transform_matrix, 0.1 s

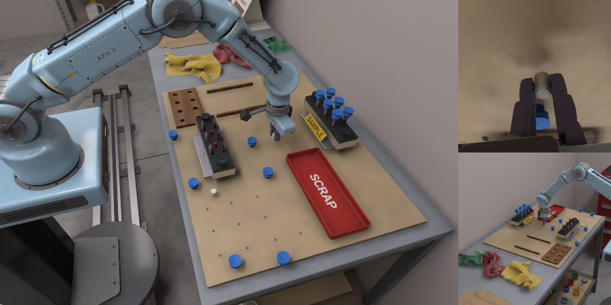R 674 0 48, 0 0 -100, 12 -99 0, 15. Base. Camera 368 -617 683, 18 66 -73, 96 -27 -2
matrix: 0.993 0.121 0.003 0.674 0.121 -0.993 -0.001 0.000 0.003 0.001 -1.000 0.048; gripper: 0.015
base: 0.000 0.000 0.000

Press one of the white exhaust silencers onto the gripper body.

matrix: 0.995 0.104 0.002 0.640 0.104 -0.995 -0.001 0.005 0.002 0.001 -1.000 0.071; gripper: 0.008
